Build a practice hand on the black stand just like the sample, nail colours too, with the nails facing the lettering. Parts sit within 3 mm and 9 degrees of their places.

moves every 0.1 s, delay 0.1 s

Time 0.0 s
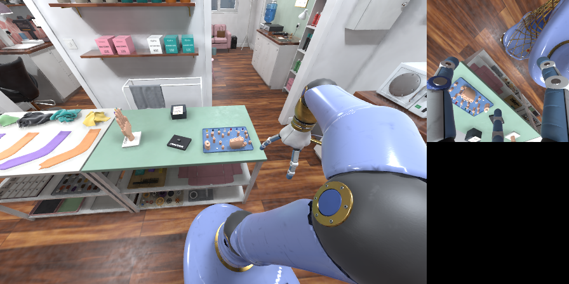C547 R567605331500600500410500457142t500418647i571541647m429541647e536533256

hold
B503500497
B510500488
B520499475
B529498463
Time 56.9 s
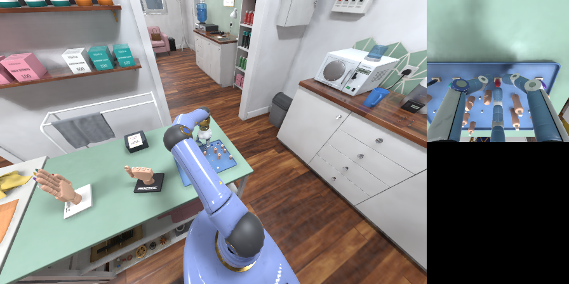C547 R487672407500600500600500492020t500482647i516509647m484509647e472583332

hold
Rt500503500i497498500m503498500
Rt500505500i495497500m504497500
Rt500505500m505497500
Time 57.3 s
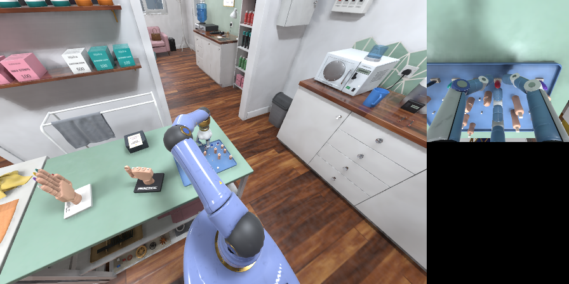C547 R487673407500600500600500492017t500484647i514508647m485508647e472583332

Rt500505500i495497500m505497500
Rt500505500i495497500m505497500
Rt500505500i495497500m505497500
Rt500505500i494497499m501500499
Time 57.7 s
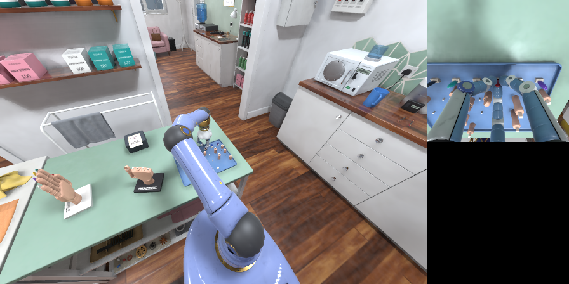C547 R487673407500600500600500492005t500490647i508505647m490505647e472583332

Rt500505500
Rt500503498i495497497m507496497
hold
hold
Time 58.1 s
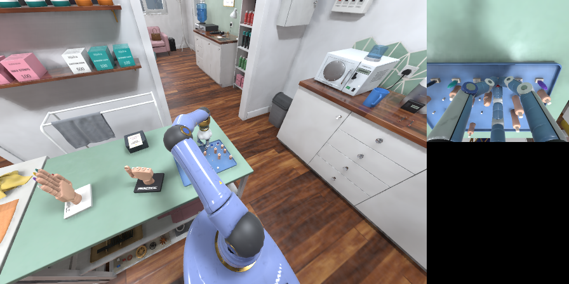C547 R487673407500600500600500492001t500492647i506504647m491505648e472583332

Rm506497497
R500499500i495498497
R500495500
R500489499
R500482499
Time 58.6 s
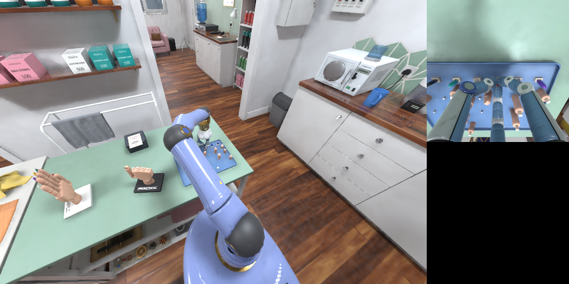C547 R487671407500600500600500492000t500492646i506503647m492505647e472583332

R500478500
R499480500
R500486500
R500493500e498501498
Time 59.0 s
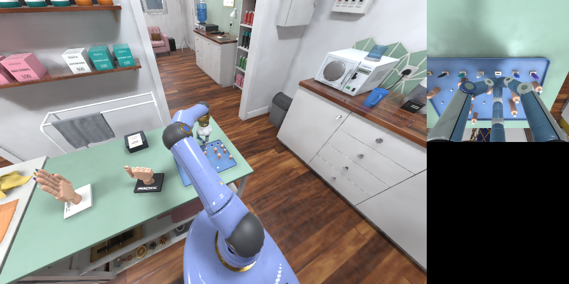C547 R487664407500600500600500493000t500492646i506503646m492505647e472579330

Re498502499
hold
R500499500t500503499i497498499m504496498
R499499499
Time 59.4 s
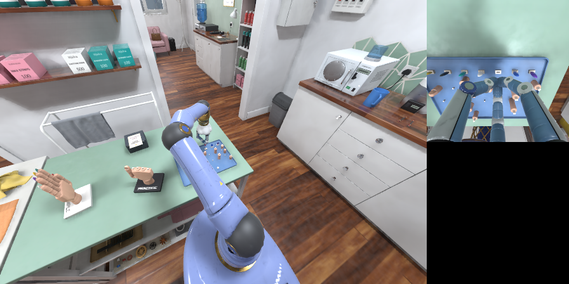C547 R487662407500600500600500492000t500492646i506503646m492504647e472578330

R496497497
R491494493
R483490487500497500500
R475486481500493500500
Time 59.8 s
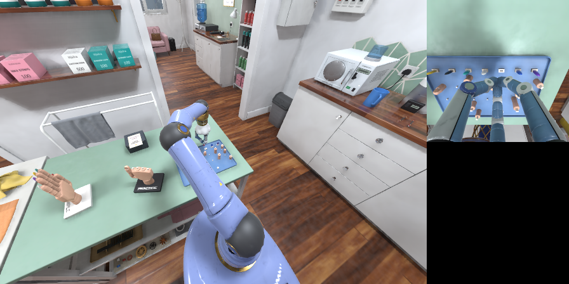C547 R484661405500600500600500493000t500492647i506503647m492504647e471577328

R467482475500485500500
R463479472500477500500
R464479473499471500500e491483471
R467481475499467499500
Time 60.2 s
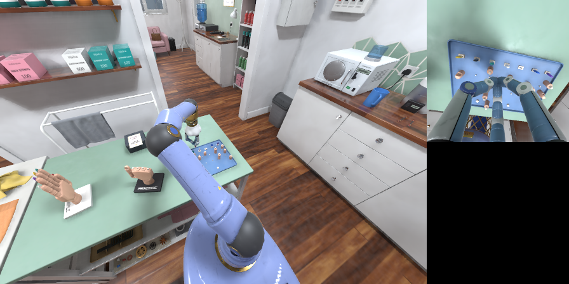C547 R470653394500600501598500518000t500492647i506503647m492504647e467570317

R469484476499466499500
R469484476499465500500
R470484477499466500500
R470485477500466500500
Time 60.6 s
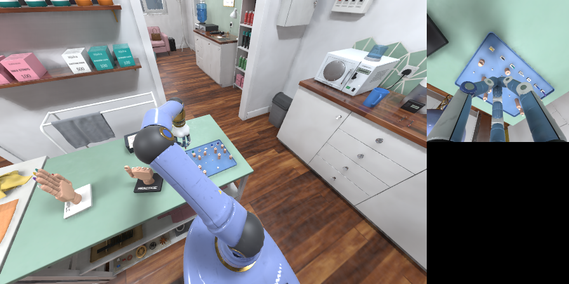C547 R456645383500600500574500568000t500492647i505502647m492504647e466561305

R469485477500466500500m505496496
R469485477499466500500
R469486477499466500500e501492485
R470487476499466500500
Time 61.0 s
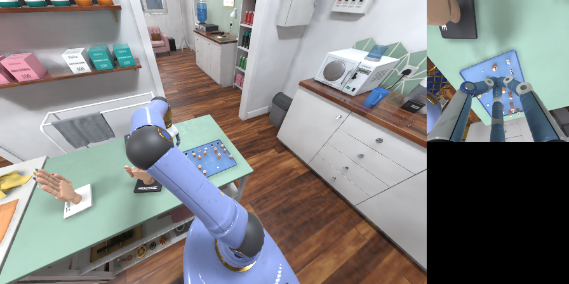C547 R445640375500600500538499592000t500492647i505502647m492504647e467557300

R470487476500465500500
R471486477500465500500
R471486478499466500500
R470486478499466500500
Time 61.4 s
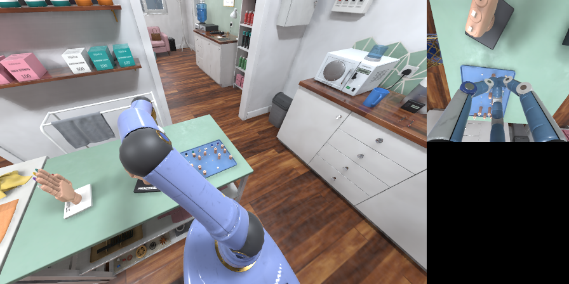C547 R432634365500600501488499599000t500492647i505502647m492504647e468554294

R469487478499466500500
R468487476500466501500
R467489474500466501500m504497498e495502492
R465490473500467500500
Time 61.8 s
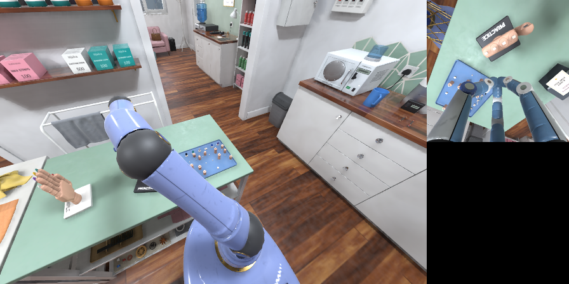C547 R419629355500600500443499582000t500492647i505502647m492504647e468552292

R461494471500472500500
R461497470499478500500
R467504474499487500500
R474510480500494500500
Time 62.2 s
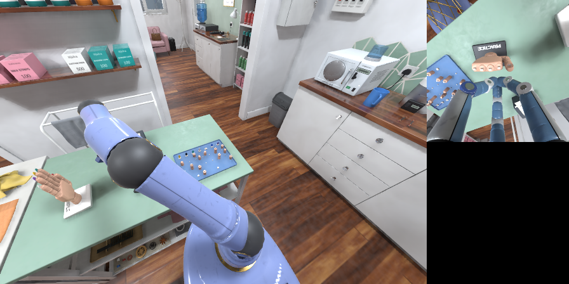C547 R404626343500600500416500555000t500492647i505502647m491504647e464555289

R485513489500498501500
R494513496
R500510500
R500507500
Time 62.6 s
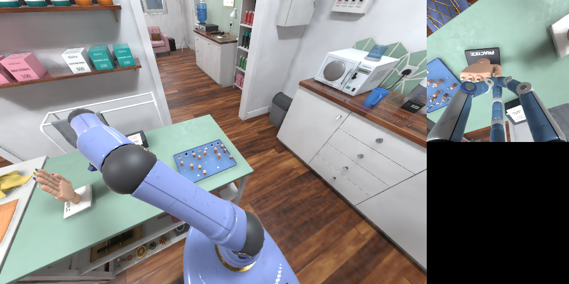C547 R398632339500600500415500552000t500492647i505502647m491504647e461559288

hold
hold
hold
R500501503
R499502505
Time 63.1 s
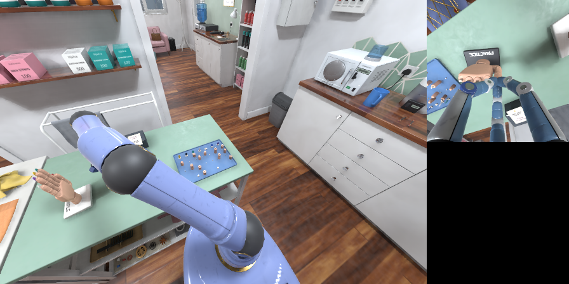C547 R398633339500600500415500552000t500492647i505502647m491504647e461559288

R499503506
R499503505
R500503503
R500503501
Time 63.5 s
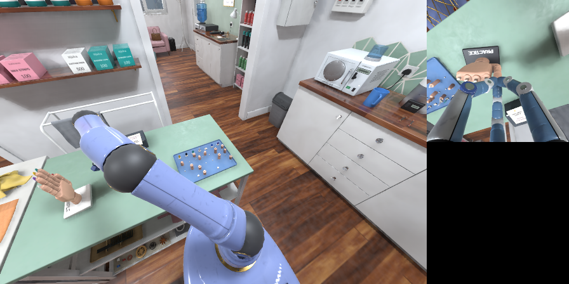C547 R398634341500600500415500552000t500492647i505502647m491504647e460561289

R500503500
R500503499i498500499m503497498
Rt500501500i499500500m501499500
Rt500499500i501500500m499500500
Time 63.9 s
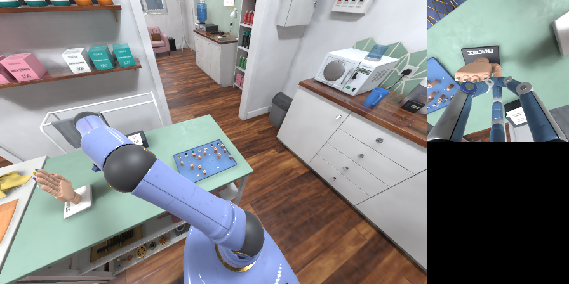C547 R398636341500600500415500552000t500492647i505503647m491504647e460561289

R501499500t500498500i501501500m499501500
Rt500498500i502501500m498501500
R500499500t500497500i503501500m498501500
R500499500t500498500i503501500
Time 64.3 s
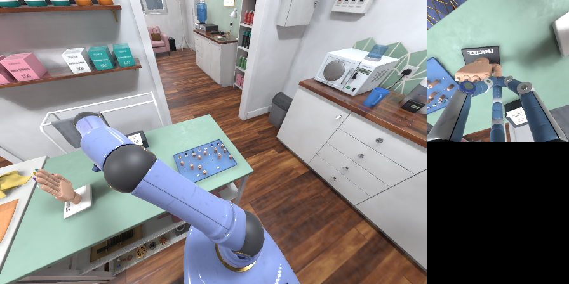C547 R398635341500600500415500552003t500491647i507503647m490505647e460560289

Ri503502500m500500499
Rm501500499
hold
Ri500501500
R500498500
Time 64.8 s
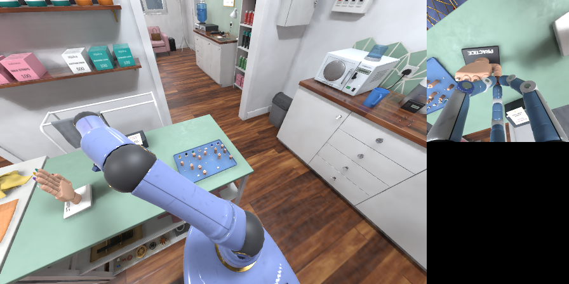C547 R398635341500600500415500552007t500489647i510505647m490505646e460560289

R500494500
R502489500
R509485500500499499500
R518483501500498499500t500497500i502501500m498502500
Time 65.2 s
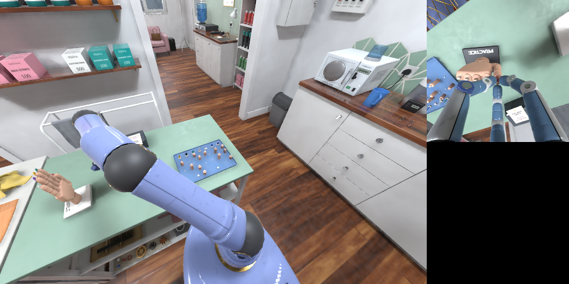C547 R398632341500600500415500552007t500489647i510506647m490505646e461559289

R532488503500495500500t500492500i507504500m493505500
R545496505500490500500t500488500i510506500m490506500e526473492
R555505512500482500500t500491500e529474496
R560512519500475499500
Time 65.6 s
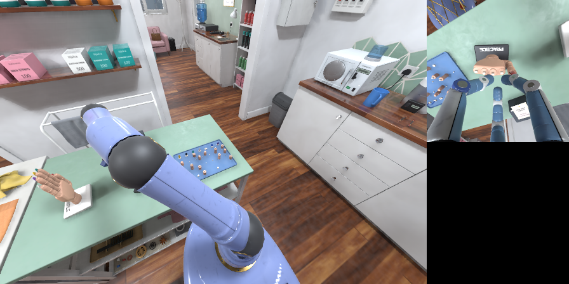C547 R410629342499600500411499546021t500481647i515509647m484509646e468551287

R560519524500472499500
R557523525500471499500
R554526526500470499500
R553527526500470499500
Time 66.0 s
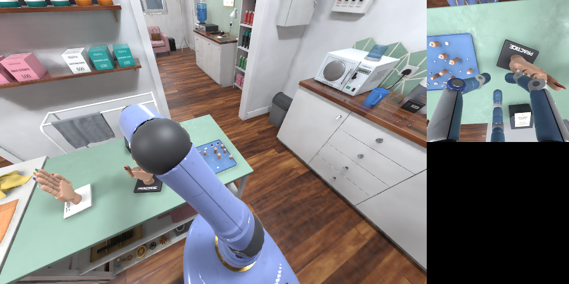C547 R437637353499600500400499503031t500476647i520512647m480512646e482543293

R551528525500471499500
R550530523500473499500e509502520
R545530519500479500500e506504518
R538528514500485500500
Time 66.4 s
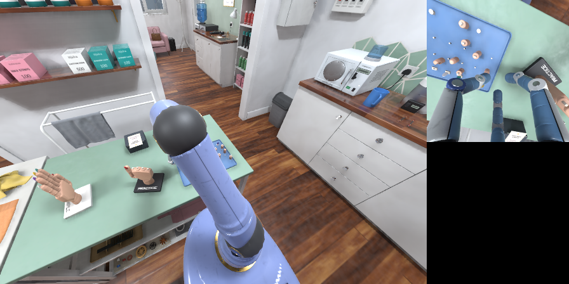C547 R458650363500600499407500464031t500476647i520512647m479512646e486544301

R527526510501492500500
R518524507501496499500
R509519503
R503513501
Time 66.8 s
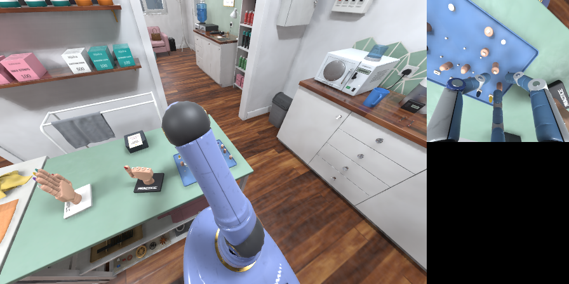C547 R468659366500600499411500454031t500476647i520512647m479512646e487546306

R501506500
hold
hold
R500504500
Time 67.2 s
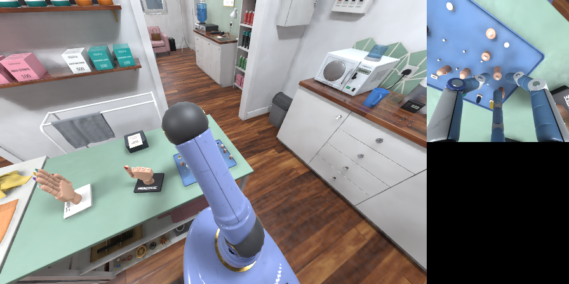C547 R469663367500600500411500454031t500476647i520512647m479512646e486547308

R501510500
R502517500
R501519500
R500517500
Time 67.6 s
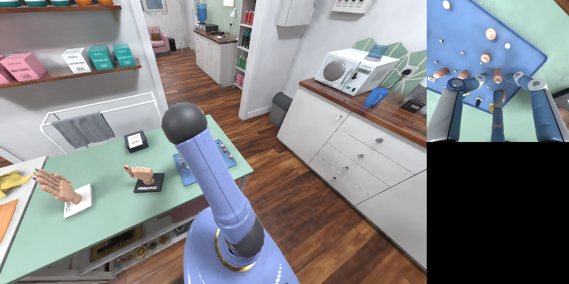C547 R469667367501600500411500454031t500476647i520512647m479512646e485549309

R500512500
R500506500
R500502500
hold
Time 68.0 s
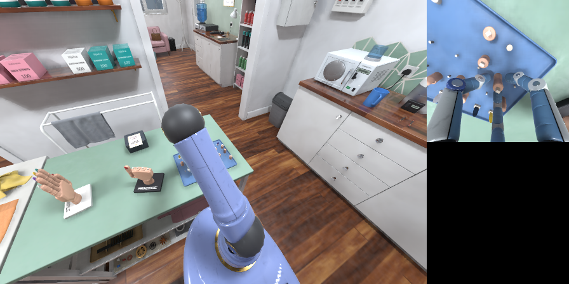C547 R469672367501600500411500454031t500476647i520512647m479512646e484551312

Rt500503500i497498500m502499500
Rt500505500i495497500m504498500
Rt500505500
Rt500505500i495497500m504498500
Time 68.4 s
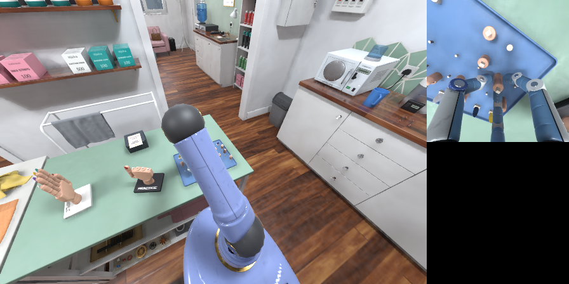C547 R469672367500600500411500454025t500480647i517510647m482510646e484551312

Rt500505500i495497500m504498500
Rt500505500i495497500m504498500
Rt500505500i495497500m504498500
Rt500502499i497498498m502499499
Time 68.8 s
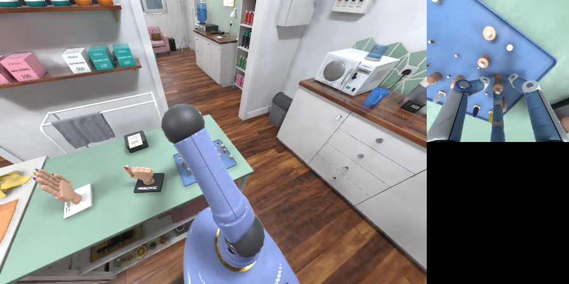C547 R469672367500600500411500454015t500485647i513508648m485509647e484551312

Rt500504497i493496495m506497496
Rt500508495i489494493m510494494
R500499500t500509495i488493493m511494494
R500494500t500508496i489494494
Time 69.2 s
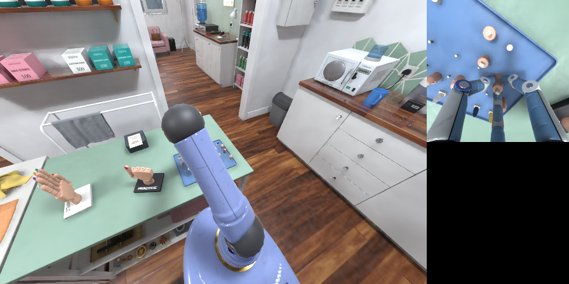C547 R469672367500600500411500454013t500486646i511507646m486508646e484551312

R500489500
R499482500
R499478500
R500480500
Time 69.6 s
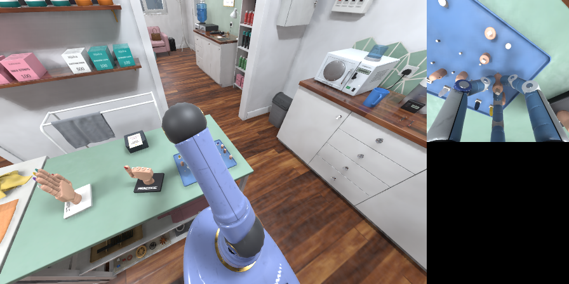C547 R469667367500600500411500454013t500486646i511507646m486508646e485549310

R501486501
R500493501
hold
hold
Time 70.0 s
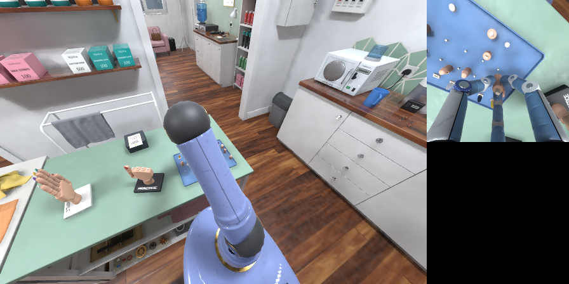C547 R469662367500600500411500454013t500486646i511507646m486508646e487547308

hold
R496497498
R490493496
R480486493500501501500e495497488
R472480491500502501500
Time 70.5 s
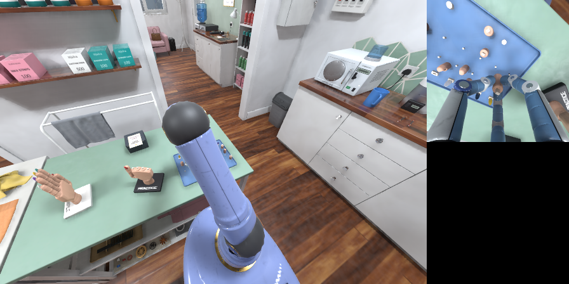C547 R466660366500600500411500454013t500486646i511507646m486508646e487546306

R464474487500504500500
R458469485500507500500
R454466483500510500500
R452464482500511500500
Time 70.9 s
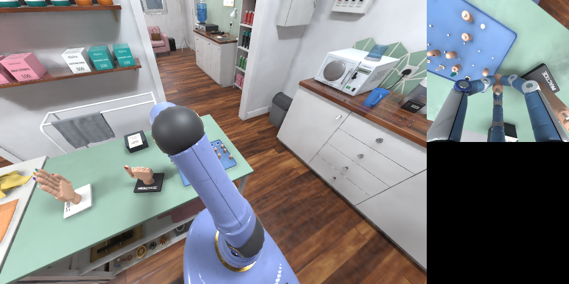C547 R448647360500600501407500463013t500486646i511507646m486508646e483544298

R450464481500511500500
R449466480500511500500e484505486
R447469480500511500500e480509489
R445473479500511501500e478512492
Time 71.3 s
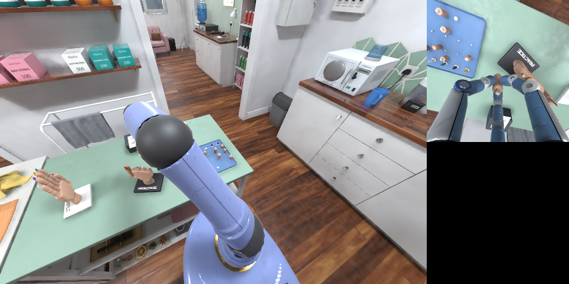C547 R427632351501600501402501479013t500486646i511507646m486508646e478546292

R449481480499509501500e478514495
R456491482499506501500
R466502486
R475509491500501500500
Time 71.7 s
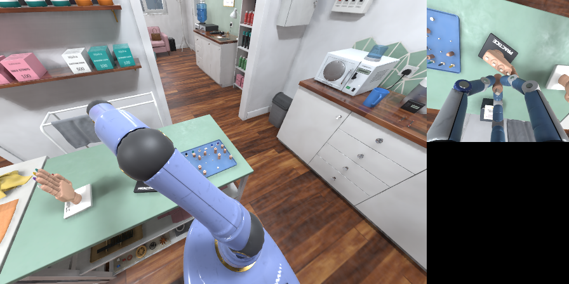C547 R410627344500600501401500488013t500486646i511507646m486508646e471550290

R486513496
R495514499t500505498i494495497m507495496
R500511501500500501500
R500507501
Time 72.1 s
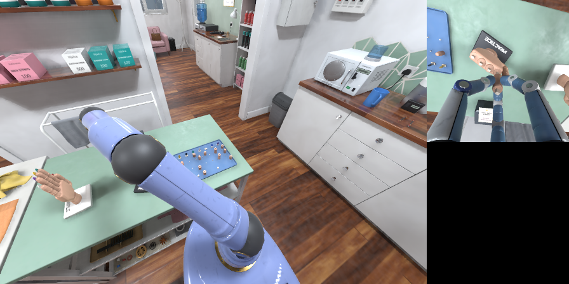C547 R405632343501600501401501488013t500486646i511507646m486508646e466555291

R500503500
hold
hold
R500501500500498500500
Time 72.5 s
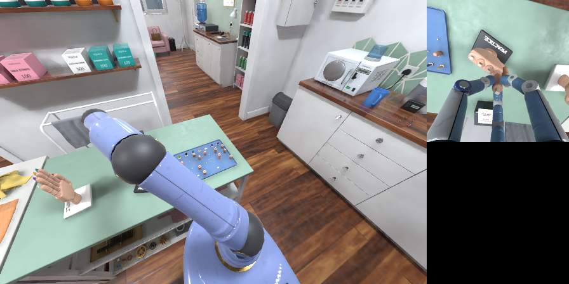C547 R405634343500600501401500488013t500486646i512506646m486508646e466555291

R500503500500496500500
R500503500
R500503500
R501503501
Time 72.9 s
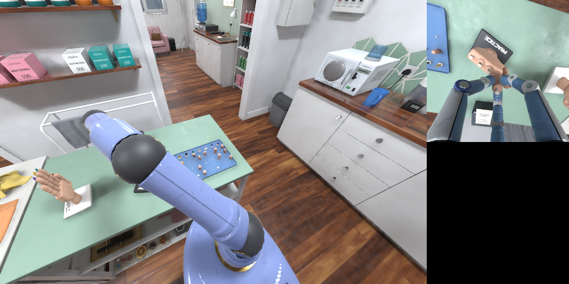C547 R405635343500600501401500485013t500486646i512506646m486508646e466555291

R501504501
R501505501i493497497m507494497
R500505500
R500503500
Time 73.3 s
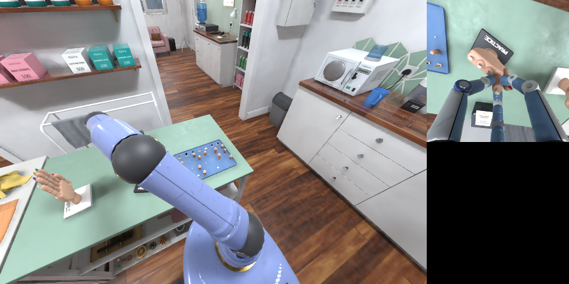C547 R405637343500600501401500485013t500486646i511507647m486508646e465555291

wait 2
Rt500503499i497498498m504497498
Rt500501500i499500500m501500500
Rt500499500i501501500m499500500
Rt500498500i501501500m498501500
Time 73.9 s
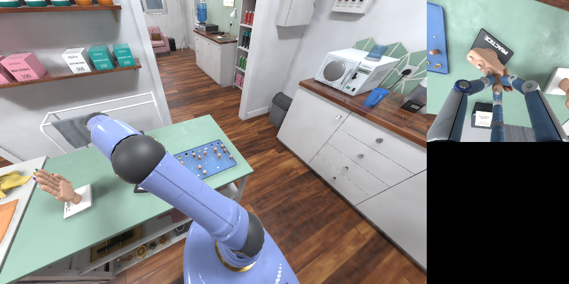C547 R405637343500600501401500485015t500485647i512507647m485508647e465555291

Rt500498500i502501500
Rt500497500i503501500m498501500
Rt500496500i505503500m497502500
Rm498501500
Ri503502500
